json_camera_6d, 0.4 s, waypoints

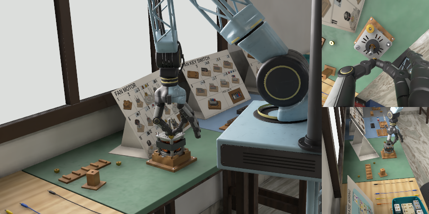R 40 88 1736, 5 96 29, 100 -2 -10, 0, tips 0 -10 172, 30 95 177, 0 8 174, -30 95 176. Base. Camera 1524, -6 -96 -29
{"arm": {"position": [0.040, 0.088, 1.736], "rotation": [0.086, -0.292, 0.953, 0.995, -0.019, -0.096], "gripper": 0.000, "thumb": [0.000, -0.010, 0.172], "index": [0.030, 0.095, 0.177], "middle": [0.000, 0.008, 0.174], "ring": [-0.030, 0.095, 0.176]}, "base": [0.000, 0.000, 0.000]}

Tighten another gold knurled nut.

{"arm": {"position": [0.038, 0.093, 1.738], "rotation": [0.094, -0.291, 0.952, 0.994, -0.017, -0.104], "gripper": 0.000, "thumb": [0.000, 0.003, 0.166], "index": [0.030, 0.096, 0.176], "middle": [0.000, -0.018, 0.160], "ring": [-0.030, 0.096, 0.176]}, "base": [0.000, 0.000, 0.001]}
